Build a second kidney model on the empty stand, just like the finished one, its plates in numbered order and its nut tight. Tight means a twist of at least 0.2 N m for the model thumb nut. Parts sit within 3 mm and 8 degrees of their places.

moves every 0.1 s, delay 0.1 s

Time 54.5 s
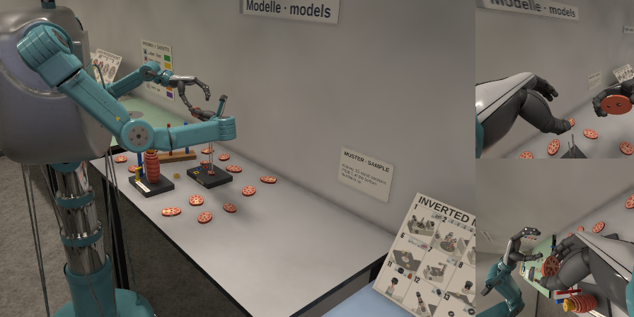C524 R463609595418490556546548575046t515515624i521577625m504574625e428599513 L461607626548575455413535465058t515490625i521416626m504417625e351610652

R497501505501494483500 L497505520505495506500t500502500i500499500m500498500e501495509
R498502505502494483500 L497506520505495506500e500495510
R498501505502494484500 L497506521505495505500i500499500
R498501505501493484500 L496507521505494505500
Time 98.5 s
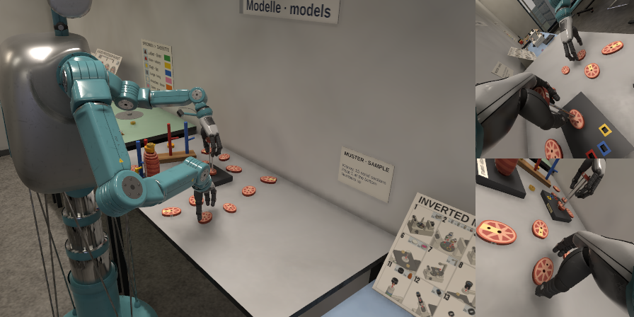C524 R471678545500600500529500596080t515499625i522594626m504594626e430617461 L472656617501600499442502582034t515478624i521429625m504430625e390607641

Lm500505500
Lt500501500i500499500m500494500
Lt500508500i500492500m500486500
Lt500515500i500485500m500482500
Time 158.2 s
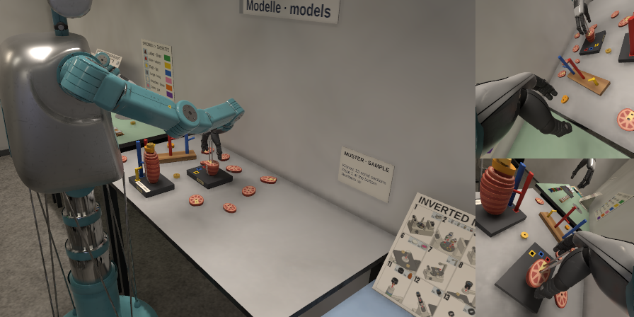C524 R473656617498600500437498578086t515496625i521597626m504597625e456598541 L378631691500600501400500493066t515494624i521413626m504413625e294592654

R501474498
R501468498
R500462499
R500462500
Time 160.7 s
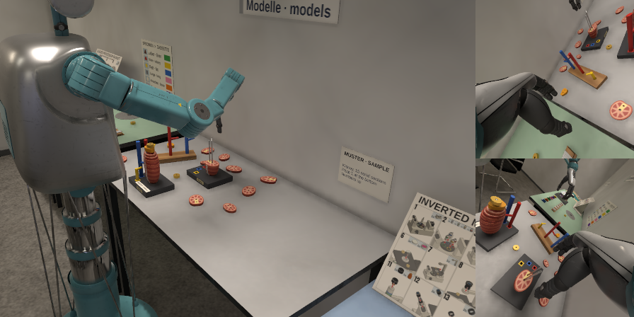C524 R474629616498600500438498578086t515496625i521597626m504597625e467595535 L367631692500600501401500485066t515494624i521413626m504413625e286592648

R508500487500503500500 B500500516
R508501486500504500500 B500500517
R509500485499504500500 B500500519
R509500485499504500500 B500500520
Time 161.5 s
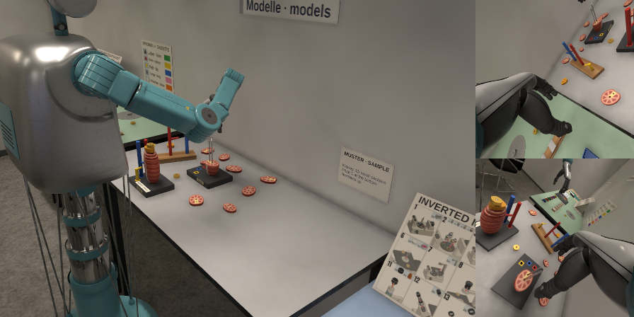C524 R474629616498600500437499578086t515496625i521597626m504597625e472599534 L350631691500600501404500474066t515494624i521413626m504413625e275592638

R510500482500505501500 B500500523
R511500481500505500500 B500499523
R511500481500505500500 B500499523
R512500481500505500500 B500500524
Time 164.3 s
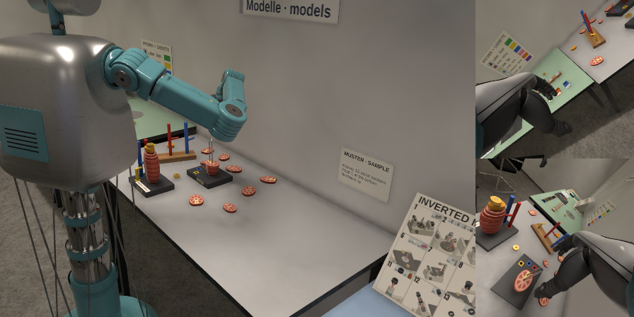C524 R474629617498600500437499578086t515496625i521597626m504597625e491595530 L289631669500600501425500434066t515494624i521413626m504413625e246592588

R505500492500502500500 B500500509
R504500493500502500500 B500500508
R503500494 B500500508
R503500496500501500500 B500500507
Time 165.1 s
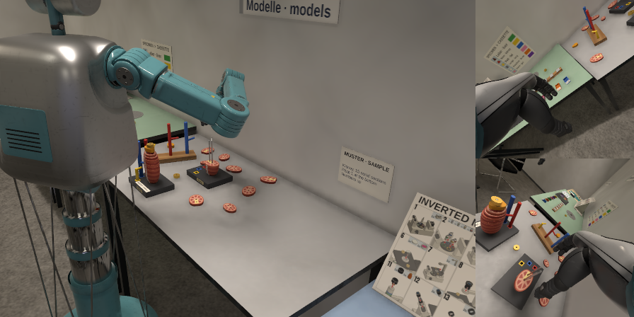C524 R474629617498600500437499578086t515496625i521597626m504597625e493592530 L285631666500600501428500431066t515494624i521413626m504413625e244592584

hold
hold
R502501500500503500500
R504501500500506500500
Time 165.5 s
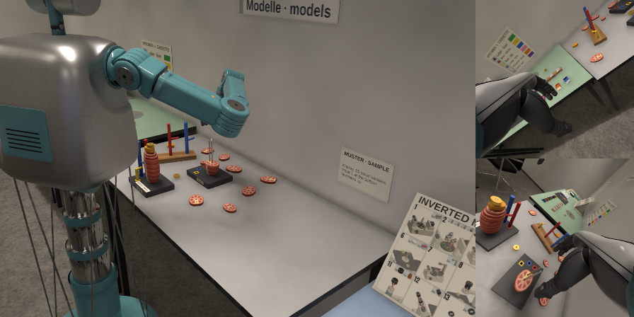C524 R474629616498600500439499579086t515496625i521597626m504597625e493592529 L285631666500600501428500431066t515494624i521413626m504413625e244592584

R507501499500510500500
R508501500500513500500
R510501500500515500500
R511502500500517500500
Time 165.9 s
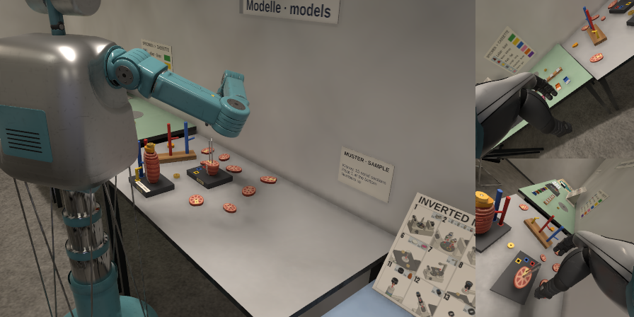C524 R477630616498600500454499589086t515496625i521597626m504597625e493590525 L285631666500600501428500431066t515494624i521413626m504413625e244592584

R512502500500518500500
R512502500500518500500
R512502500500518500500
R512502499501518500500
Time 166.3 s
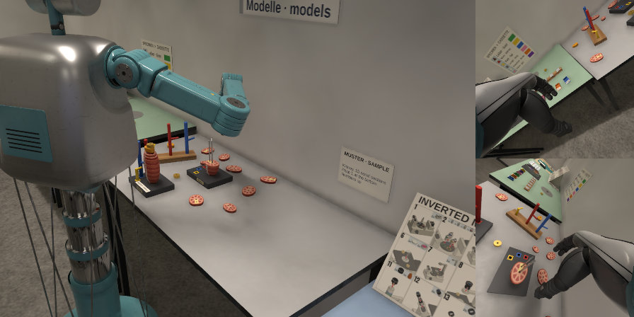C524 R482631616498600501479499598086t515496625i521597626m504597625e493588522 L285631666500600501428500431066t515494624i521413626m504413625e244592584

R513502499501518500500
R513502500500518500500
R512501500500518500500
R512501500500518500500
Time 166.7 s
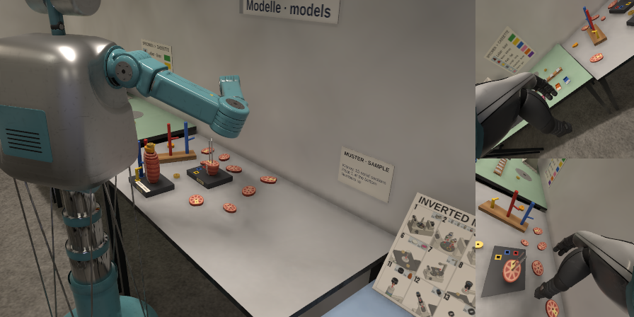C524 R488631616498600502506498600086t515496625i521597626m504597625e492589519 L285631666500600501428500431066t515494624i521413626m504413625e244592584

R512502500500519500500
R512503500500519500500
R513502500500518499500
R513501500500518499500
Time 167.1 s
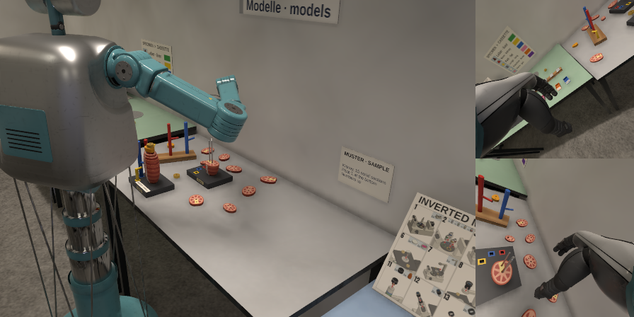C524 R493632616498600502533498594086t515496625i521597626m504597625e491593520 L285631666500600501428500431066t515494624i521413626m504413625e244592584

R512502500500518500500
R511503500500518500500
R513506499500518500500
R514508499500518500500
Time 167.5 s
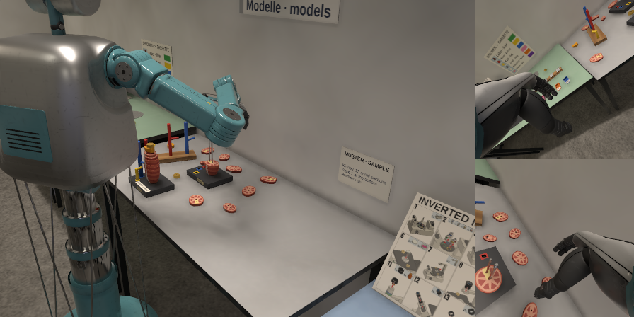C524 R499634616499600503557498582086t515496625i521597626m504597625e489597522 L285631666500600501428500431066t515494624i521413626m504413625e244592584

R514510499499518500500
R514512500499518500500
R514514500500518499500
R514515500500518499500
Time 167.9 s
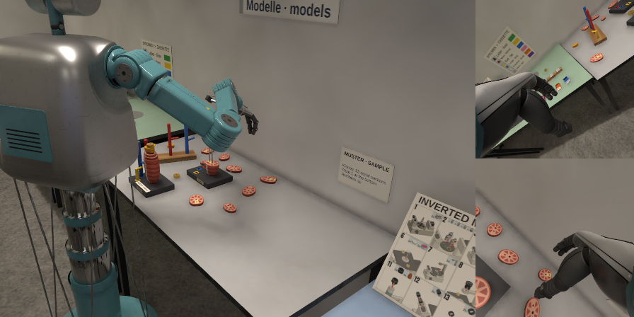C524 R505639616499600503577499564086t515496625i521597626m504597625e486603526 L285631666500600501428500431066t515494624i521413626m504413625e244592584

R513515500500518499500
R514515500500518500500
R514516499499518500500
R515515499499518499500
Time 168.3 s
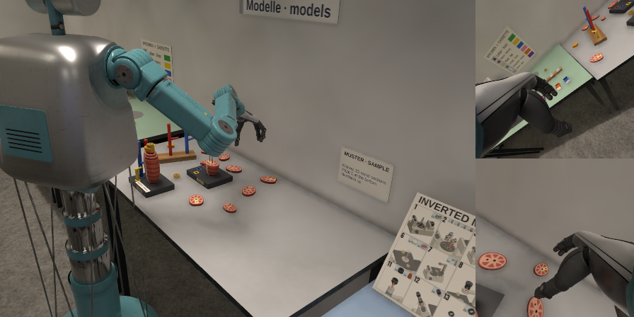C524 R511645616500600502591499541086t515496625i521597626m504597625e482608532 L285631666500600501428500431066t515494624i521413626m504413625e244592584

R515515500500518499500
R516516500500518500500
R515516500500518500500
R514515500500518500500
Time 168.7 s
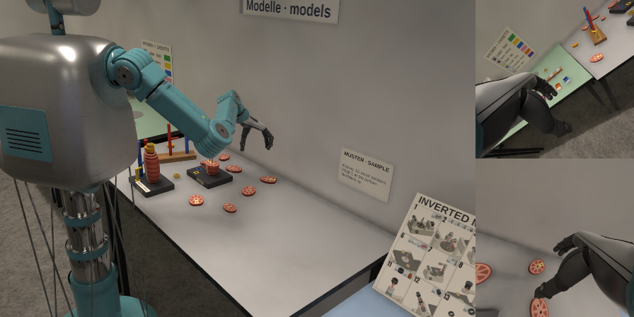C524 R518652616501600502599499516086t515496625i521597626m504597625e479613539 L285631666500600501428500431066t515494624i521413626m504413625e244592584

R514515500500518499500
R515515500499518499500
R515515500499518500500
R515515500500518500500
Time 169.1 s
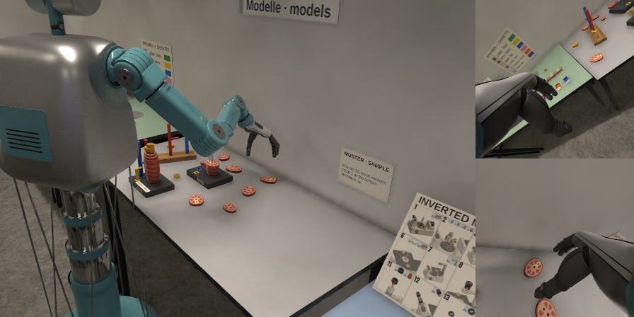C524 R524658615501600501599499489086t515496625i521597626m504597625e476615548 L285631666500600501428500431066t515494624i521413626m504413625e244592584

R515517501500518500500
R515520501500517499500
R512527501500515499500
R509532501500511500500
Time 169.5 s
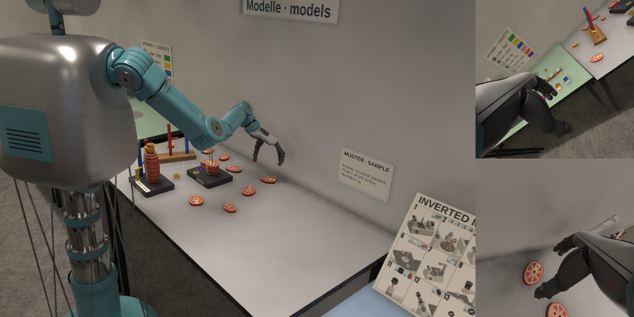C524 R530667616501600500594499465086t515496625i521597626m504597625e473614558 L285631666500600501428500431066t515494624i521413626m504413625e244592584

R505530500500506500500
R502525500
R500517500
R500510500
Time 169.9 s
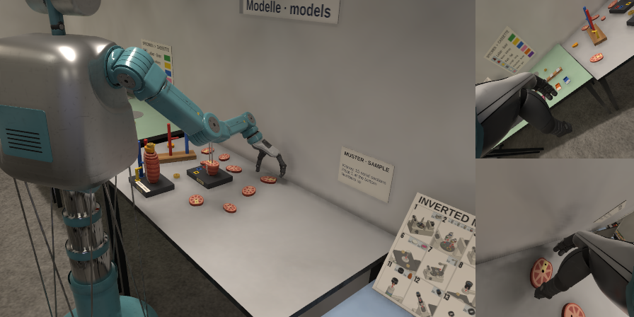C524 R531677616501600500591499460086t515496625i521597626m504597625e471614564 L285631666500600501428500431066t515494624i521413626m504413625e244592584

hold
hold
hold
R499503501500493500500
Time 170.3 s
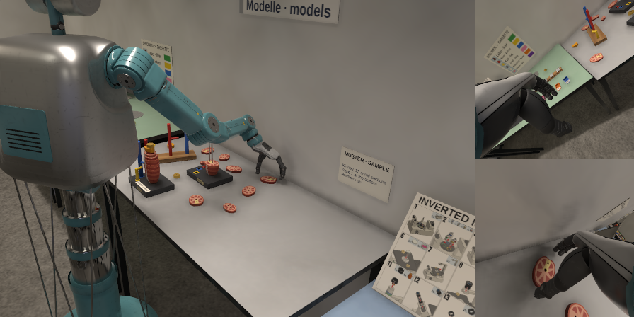C524 R531679616501600500592499460086t515496625i521597626m504597625e470614564 L285631666500600501428500431066t515494624i521413626m504413625e244592584

R498506502500488500500
R498507501500491500500
R499506500
R499507500
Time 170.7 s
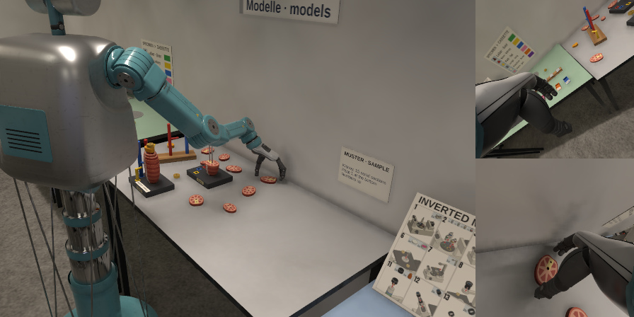C524 R531681616501600500596499471086t515496625i521597626m504597625e470615561 L285631666500600501428500431066t515494624i521413626m504413625e244592584

R499507501
R500505501
R500504500
hold
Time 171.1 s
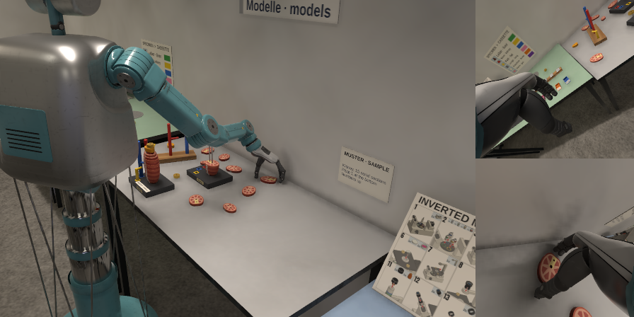C524 R531684616501600500596499471086t515496625i521597626m504597625e470615563 L285631666500600501428500431066t515494624i521413626m504413625e244592584

R500501500
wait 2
Rt500504500i500497499m500495500
hold
Rt500504500i500497500m500495500
Rt500504500i500495500m500495500
Rt500504500i500494500m500495500
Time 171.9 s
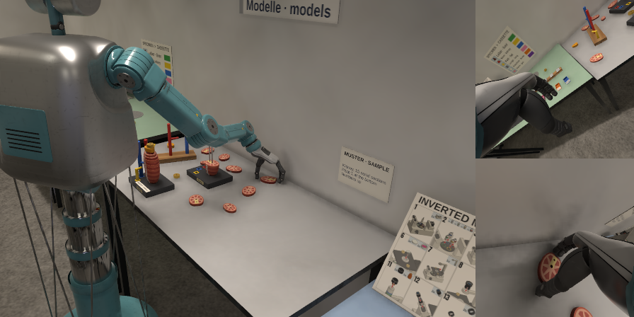C524 R531684616501600500596499471078t515500625i521593625m504593625e470615563 L285631666500600501428500431066t515494624i521413626m504413625e244592584

Rt500504500m500495500
Rt500504500i500495500m500495500
Rt500504500i500495500m500495500
Rt500504500i500495500m500495500
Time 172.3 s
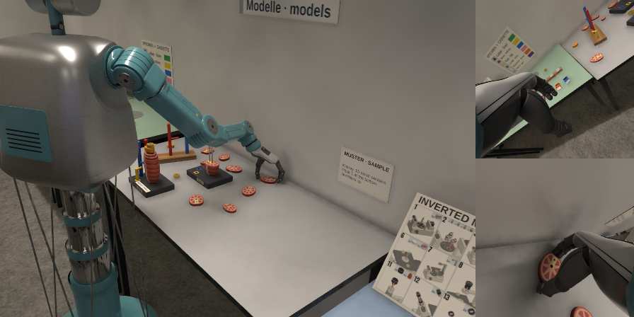C524 R530684616501600500596499471068t515504625i521586625m504587625e470615563 L285631666500600501428500431066t515494624i521413626m504413625e244592584

R501501500t500504500i500495500m500495500
Rt500499500i501500500m500495500
Rt500502500i500499500m500500501
Rt500507500i500497500m500499500
R500500501t501512500i500494500m500499500
Rt501512500i500493500m500498500
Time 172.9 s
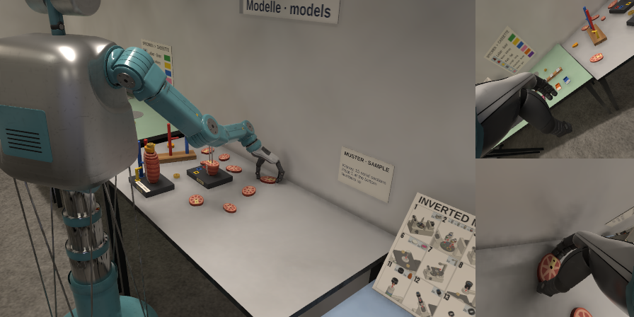C524 R531684616501600500596499470063t515505624i521583625m504583625e470615563 L285631666500600501428500431066t515494624i521413626m504413625e244592584

Rt501512500i500492500m500496500
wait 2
R500500500
R500500499
R500499499
hold
